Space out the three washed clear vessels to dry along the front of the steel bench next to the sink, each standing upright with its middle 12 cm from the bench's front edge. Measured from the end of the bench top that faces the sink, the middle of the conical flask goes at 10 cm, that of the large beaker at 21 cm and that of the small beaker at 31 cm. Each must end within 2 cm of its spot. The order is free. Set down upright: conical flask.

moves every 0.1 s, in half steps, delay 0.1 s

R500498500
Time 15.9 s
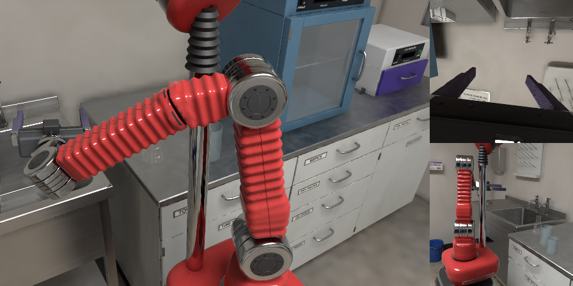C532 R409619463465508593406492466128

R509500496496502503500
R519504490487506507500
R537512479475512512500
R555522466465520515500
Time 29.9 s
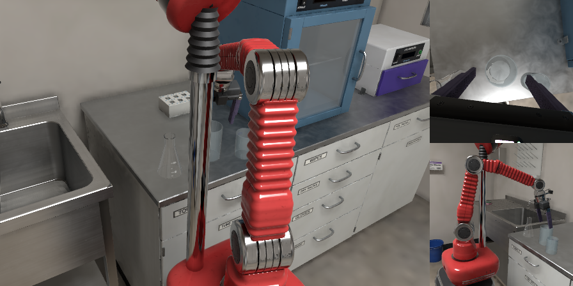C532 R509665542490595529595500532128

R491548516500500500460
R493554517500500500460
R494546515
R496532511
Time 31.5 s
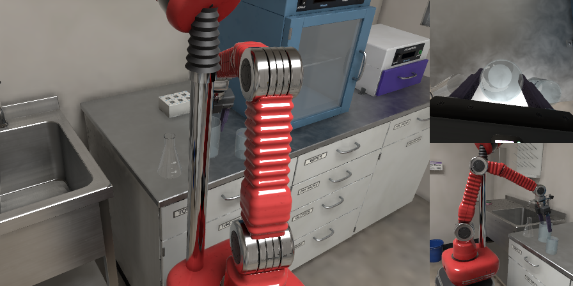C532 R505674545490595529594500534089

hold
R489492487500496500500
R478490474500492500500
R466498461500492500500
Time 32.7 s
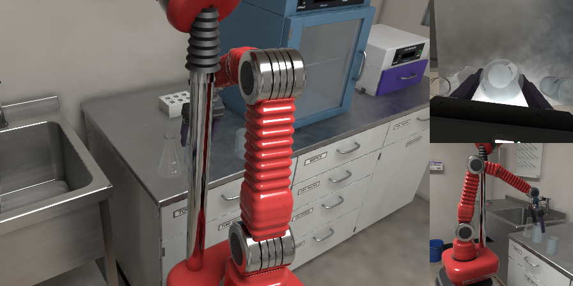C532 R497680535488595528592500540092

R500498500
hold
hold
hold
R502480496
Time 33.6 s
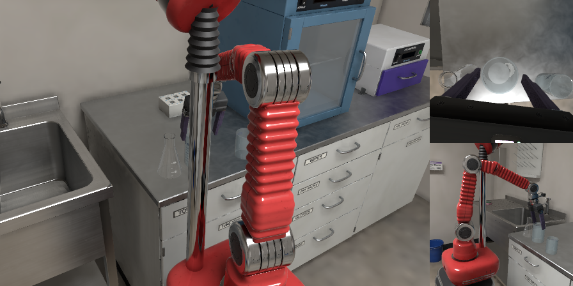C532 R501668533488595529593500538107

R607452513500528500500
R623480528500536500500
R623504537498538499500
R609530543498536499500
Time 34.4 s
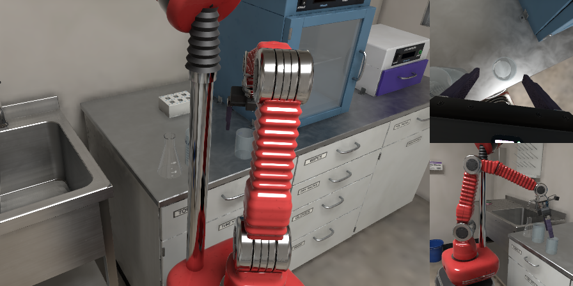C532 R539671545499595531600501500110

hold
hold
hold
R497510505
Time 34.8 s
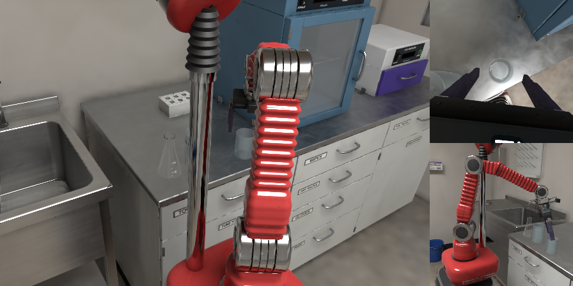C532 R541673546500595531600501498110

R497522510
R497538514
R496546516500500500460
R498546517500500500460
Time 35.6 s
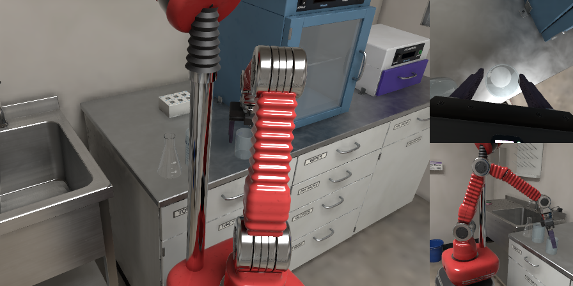C532 R540687551501595531600500498084

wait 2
R500496500500500500490
R500496500500500500490
R497488501
R494474499500502500500
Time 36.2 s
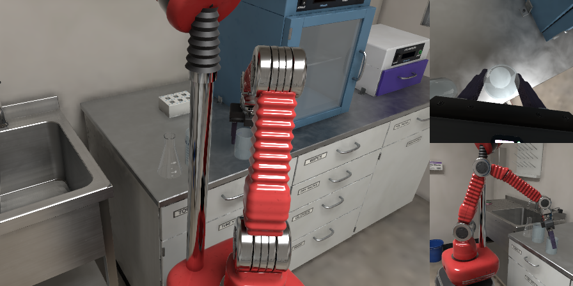C532 R540688552501595531600500498071

R489466499500508500500
R480468498500516500500
R480478498500516500500
R489488499
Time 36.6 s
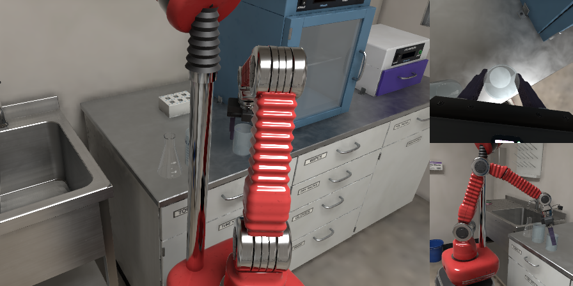C532 R538683552502595531600500492071

hold
hold
hold
R491494500500506500500
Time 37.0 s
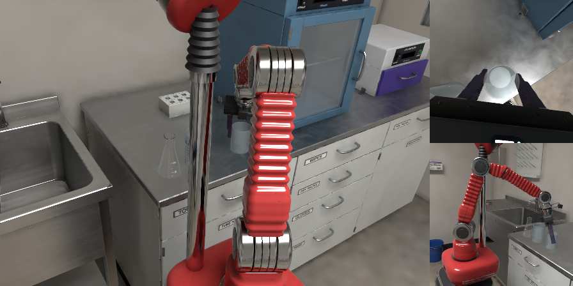C532 R536682551503595530599500489071

R483492498500516500500
R472492496501526498500
R463492496501534498500
R455496494500538500500
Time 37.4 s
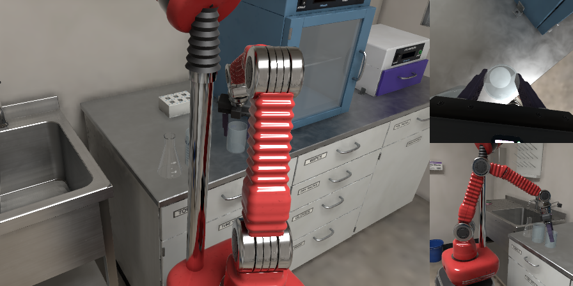C532 R532681551508595530597500474071

R453502495502538501500
R455512494502530501500
R462518495499522502500
R474520497499512502500
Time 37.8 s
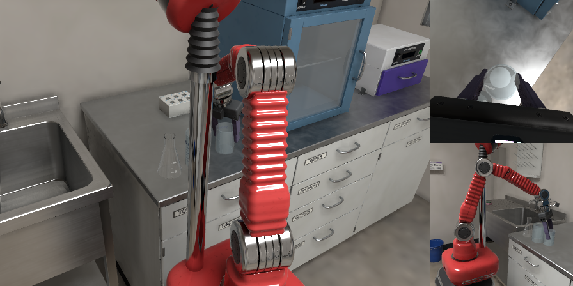C532 R522683550515595527587500451071

R485522499
R494516499
R498512499500500500516
R498506499
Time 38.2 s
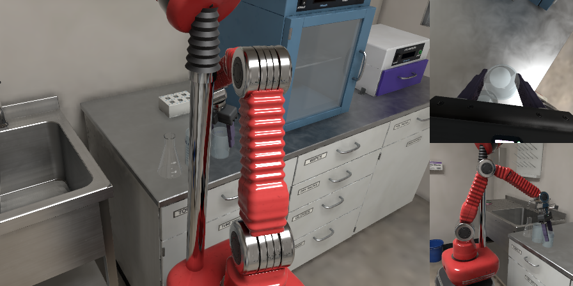C532 R519688549516595526586500448071

hold
R500498500
hold
hold
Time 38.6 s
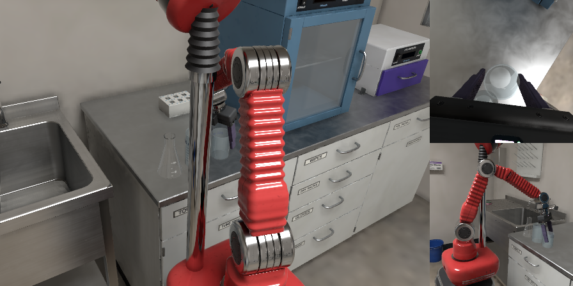C532 R519688549516595526586500448086

hold
hold
R497480496
R498458492
R494430485
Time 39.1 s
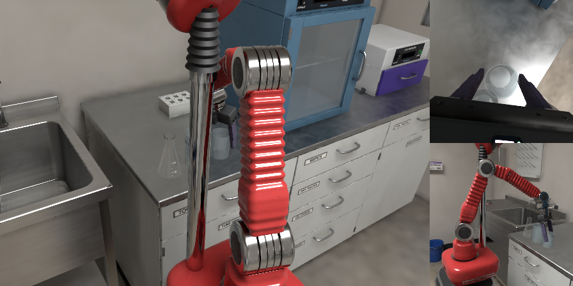C532 R519686549516595526586500448087

R494410478500496500540
R497398464500478500540
R501400453500460500540
R507410445498452499540
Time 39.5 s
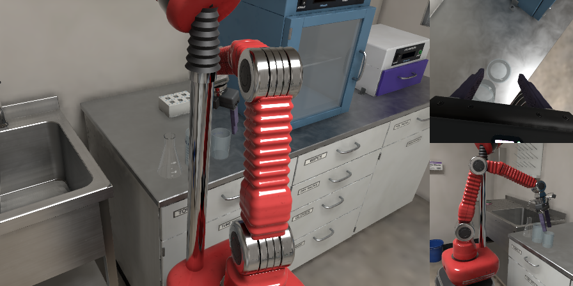C532 R518667543513595529591500458090

R510426444498454499533
R510444453497466501500
R507460463497478501500
R504478480500490500500
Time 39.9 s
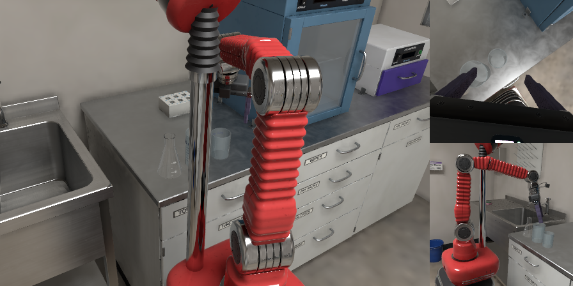C532 R520652531503595531599500488128

R501490494
hold
hold
R500498500
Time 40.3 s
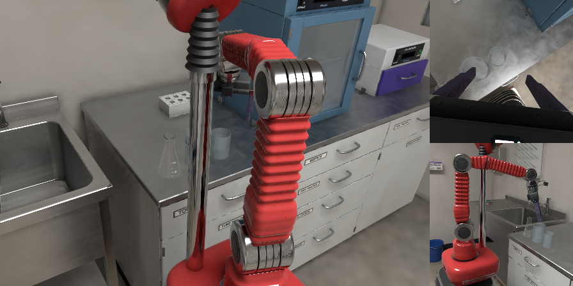C532 R521651530503595531599500489128

hold
hold
hold
hold
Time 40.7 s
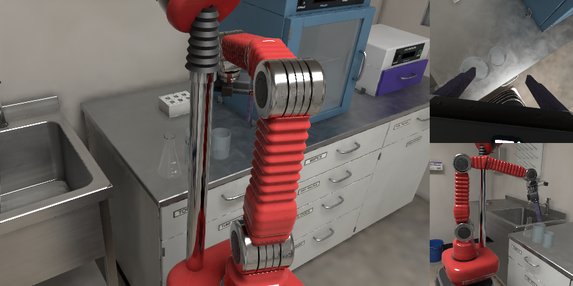C532 R521651530503595531599500489128

hold
hold
hold
hold
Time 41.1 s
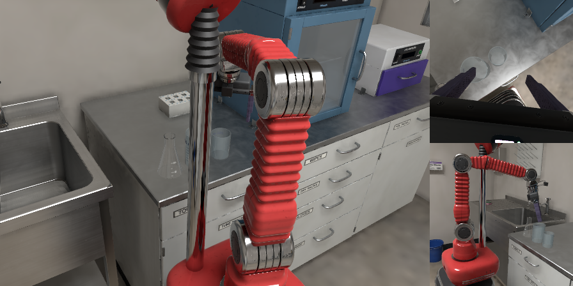C532 R521651530503595531599500489128

done
